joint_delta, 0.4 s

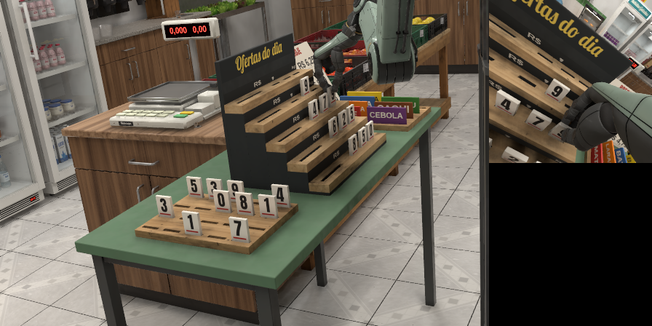R joints 77 23 90 32 -91 -50, 330 -530 970, 3 1 -100, 94 -34 3, 4, tips 19 43 149, 31 65 150, 8 67 150, -14 51 68. Torso joints 739. Base. Camera 19 1319 1391, 30 -90 -32, -95 -27 -13

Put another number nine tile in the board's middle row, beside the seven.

R500500500500500500503t500498500i500503500m500502500r500500500 B500500500
